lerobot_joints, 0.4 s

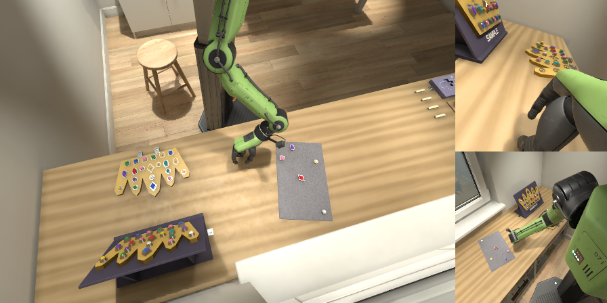R joints -15 31 71 -91 163, 157 -517 53, 2 -32 -95, -93 -36 10, 16, tips 15 25 124, 15 68 125, 7 44 74, -10 40 66. Torso joints 886. Base. Camera 202 -855 882, -12 40 -91, 96 29 0
{"j1.pos": -15.3, "j2.pos": 30.5, "j3.pos": 71.4, "j4.pos": -91.1, "j5.pos": 162.5, "grip.pos": 16, "thumb_x.pos": 15.3, "thumb_y.pos": 25.3, "thumb_z.pos": 124.0, "index_x.pos": 15.3, "index_y.pos": 68.4, "index_z.pos": 125.2, "middle_x.pos": 6.7, "middle_y.pos": 43.7, "middle_z.pos": 73.7, "ring_x.pos": -9.9, "ring_y.pos": 40.4, "ring_z.pos": 65.7, "t1.pos": 886.0, "forward.pos": 0.0, "left.pos": 0.0, "turn_left.pos": 0.0}

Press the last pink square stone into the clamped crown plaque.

{"j1.pos": 0.2, "j2.pos": 25.0, "j3.pos": 63.0, "j4.pos": -98.4, "j5.pos": 163.8, "grip.pos": 16, "thumb_x.pos": 15.5, "thumb_y.pos": 25.8, "thumb_z.pos": 124.0, "index_x.pos": 15.1, "index_y.pos": 67.9, "index_z.pos": 125.2, "middle_x.pos": 6.6, "middle_y.pos": 43.9, "middle_z.pos": 73.6, "ring_x.pos": -9.9, "ring_y.pos": 40.6, "ring_z.pos": 65.3, "t1.pos": 886.0, "forward.pos": 0.0, "left.pos": 0.0, "turn_left.pos": 0.0}
